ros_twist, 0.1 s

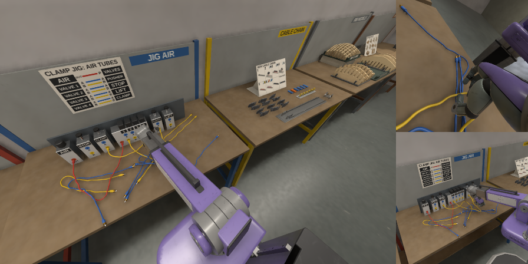R 534 -63 58, 8 -5 -100, -95 -32 -6, 12, tips 17 26 104, 17 70 106, 6 36 86, -9 32 78, -18 32 70. Base. Camera 16 119 838, 51 -45 -73, -66 -75 0

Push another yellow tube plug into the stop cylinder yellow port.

twist: {linear: {x: 0.016, y: 0.052, z: 0.001}, angular: {x: 0.00, y: 0.00, z: 0.96}}
gripper: {position: 0.012}
thumb: {thumb_x: 0.000, thumb_y: 0.000, thumb_z: 0.000}
index: {index_x: 0.000, index_y: 0.000, index_z: 0.000}
middle: {middle_x: 0.000, middle_y: 0.000, middle_z: 0.000}
ring: {ring_x: 0.000, ring_y: 0.000, ring_z: 0.000}
little: {little_x: 0.000, little_y: 0.000, little_z: 0.000}
cmd_vel: {linear: {x: 0.000, y: 0.000}, angular: {z: 0.00}}
